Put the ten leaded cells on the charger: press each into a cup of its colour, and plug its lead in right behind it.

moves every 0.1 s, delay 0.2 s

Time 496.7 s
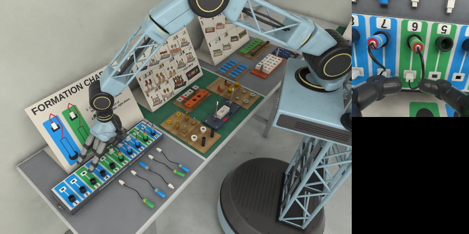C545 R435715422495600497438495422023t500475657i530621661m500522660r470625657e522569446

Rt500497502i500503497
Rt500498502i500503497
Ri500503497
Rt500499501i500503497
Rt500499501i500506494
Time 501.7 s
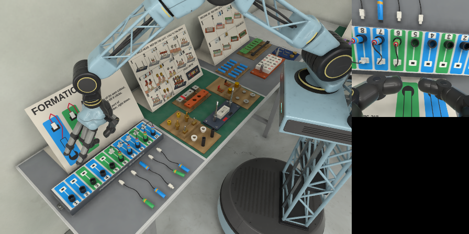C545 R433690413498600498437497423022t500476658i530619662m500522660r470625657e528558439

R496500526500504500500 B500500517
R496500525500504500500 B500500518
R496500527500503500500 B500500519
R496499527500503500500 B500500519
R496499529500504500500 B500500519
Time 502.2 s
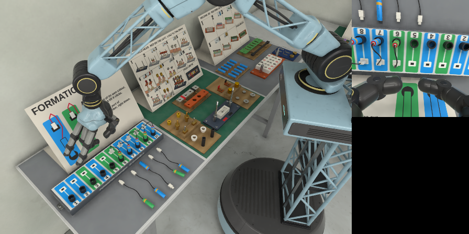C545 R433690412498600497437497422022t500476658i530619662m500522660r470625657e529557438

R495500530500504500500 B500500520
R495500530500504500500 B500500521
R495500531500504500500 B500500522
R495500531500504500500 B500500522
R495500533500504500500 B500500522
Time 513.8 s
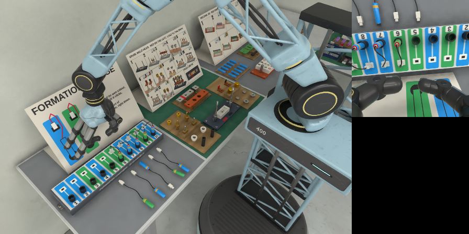C545 R435690415496600497421495439022t500476658i530619662m500522660r470625657e514535405

R508500490500518501500
R509500490500519501500
R509501490500519501500
R508501490500518500500
R509500491500518500500
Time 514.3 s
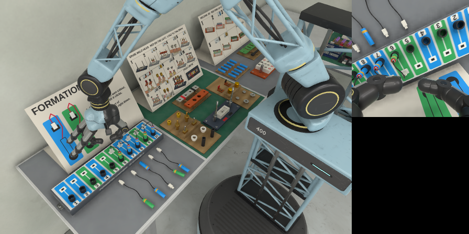C545 R439690409494600498405494471022t500476658i530619662m500522660r470625657e517533396

R509500491500519501500
R508500490500519501500
R508500491500518500500
R508500491500518500500
R508500490500519501500
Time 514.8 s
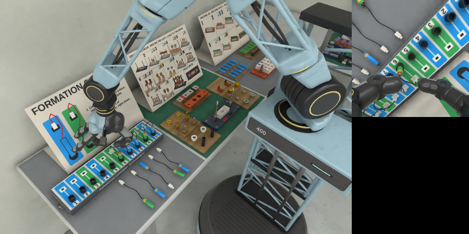C545 R443690404493600500400493505022t500476658i530619662m500522660r470625657e520532388

R509501490500519501500
R509501490500518500500
R509501490501518500500
R509501490501519500500
R509501490501519500500
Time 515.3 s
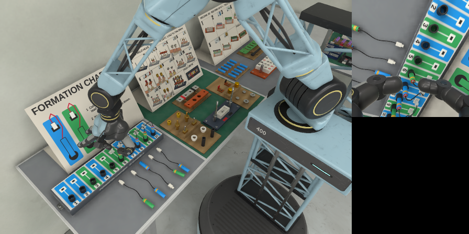C545 R448690399492600502408492539022t500476658i530619662m500522660r470625657e523531378

R508501491500518501500
R508502490500518501500
R509503490501519500500
R509503490501519500500
R508504490501518500500
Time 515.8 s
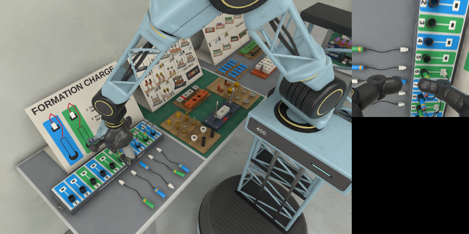C545 R452691394493600506428491569022t500476658i530619662m500522660r470625657e527533367

R508504491501518500500
R508504490501519500500
R508504490501519500500
R508506490500518500500
R509507490500518500500e505510477
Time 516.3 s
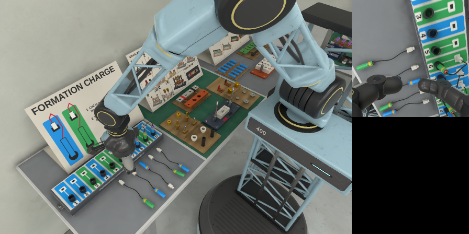C545 R457693389495599509457490590022t500476658i530619662m500522660r470625657e530536355

R509507490501519500500e506512476
R510508490501519500500e505512478
R509509491501518500500
R509509491501518500500
R509510489500519500500
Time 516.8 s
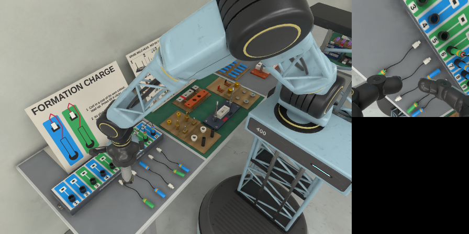C545 R461697384499599511490489599022t500476658i530619662m500522660r470625657e532542343

R510511490500519500500
R510512491500518500500
R511512490500518500500
R511513490500519500500
R511516490500519500500
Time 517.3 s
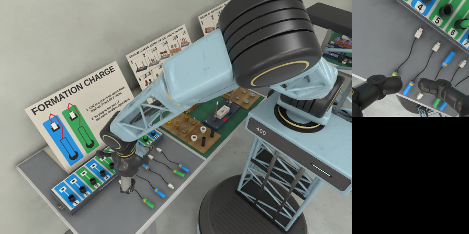C545 R467703378503599511525488596022t500476658i530619662m500522660r470625657e533548334

R512526490500518500500
R512534490500517500500
R510531493500514499500
R506521495500509500500
R503510497500505500500
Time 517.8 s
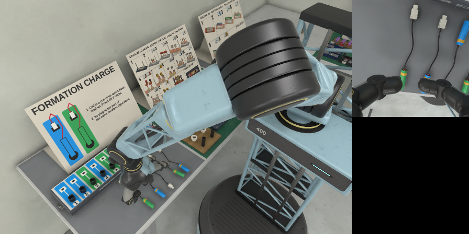C545 R473716373507599510556488582022t500476658i530619662m500522660r470625657e531559327

hold
hold
hold
R500504500t500502500m500498500
R499509499t500501499m500498499r500499500
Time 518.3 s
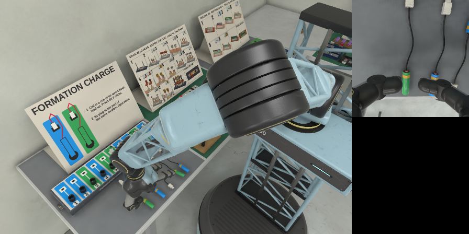C545 R474720372508599510561487578022t500476658i530619662m500522660r470625657e530561326

R499511499t500503499i500503498m500495498r500495504
R499510499t500499500i500506495m500499500r500501500
R500508499t500501499i500504496m500498499r500500501
R500506499t500500501i500503497m500501501r500503498
R500505500t500501500m500499500r500501500
